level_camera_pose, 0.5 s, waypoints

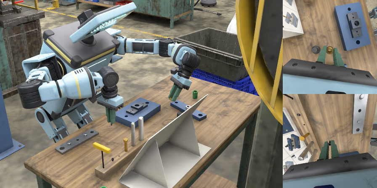R -137 796 1297, 0 100 -1, -79 1 61, 9. L 150 820 1546, -43 88 -20, -43 0 90, 22. Base. Camera 940, 0 46 89, 100 1 0
R466699574500600499421501561009 L538705637457588480457500590022 B500500500

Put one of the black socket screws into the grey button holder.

R481704620500600500421500561000 L538705637457588480457500590000
